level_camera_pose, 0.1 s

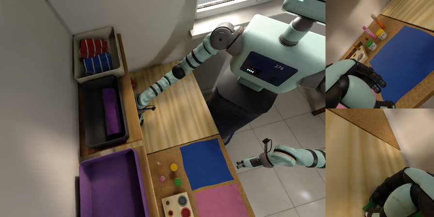R -212 942 302, 0 100 0, -47 0 -88, 15, tips 13 23 105, 17 51 105, 3 51 105. L 360 833 41, 0 100 0, 95 0 30, 25, tips 13 -20 104, 18 -58 105, 3 -58 105. Base. Camera 955, -6 92 40, 100 7 0
R447736325500600500453500412015t500500500i500500500m500500500 L590708260500600500595500530025t500500500i500500500m500500500 B500500500

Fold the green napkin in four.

R447736325500600500453500412005t500506499i500496500m500495500 L590708260500600500595500530026
